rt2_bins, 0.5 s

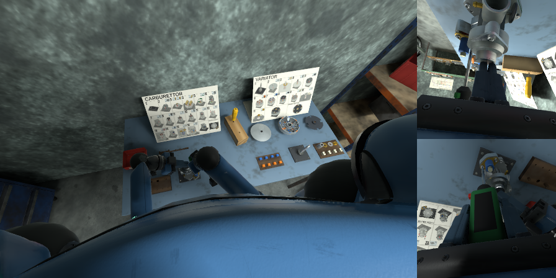R 330 -7 243, 28 17 -94, -51 86 0, 46. L 368 50 152, 1 -77 -63, 100 0 0, 2. Base. Camera 91 -13 931, 45 -9 -89, -20 -98 0

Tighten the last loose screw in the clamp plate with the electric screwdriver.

0 128 128 121 128 128 128 168 128 128 128 128 128 128 239 128 128 128
